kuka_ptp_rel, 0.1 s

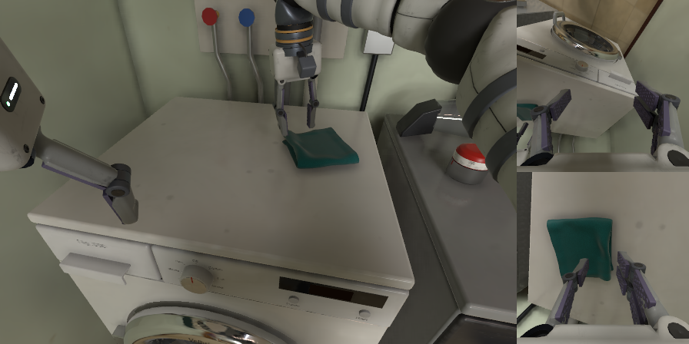R joints 138 40 64 54 -74 -100 34, 512 -391 927, -5 -10 -99, 41 90 -11, 46. L joints 138 20 105 111 -76 -97 75, 344 6 1010, 32 -12 -94, 34 94 0, 99. Torso joints 390. Camera 131 -48 1166, 68 -44 -59, -55 -84 0

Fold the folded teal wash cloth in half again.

R: PTP_REL {A1 1.03, A2 2.41, A3 -0.15, A4 2.41, A5 -0.91, A6 1.71, A7 -1.40}
R: GRIP(49.2)
L: PTP_REL {A1 0.05, A2 -0.15, A3 -0.01, A4 -0.06, A5 0.01, A6 -0.01, A7 0.08}
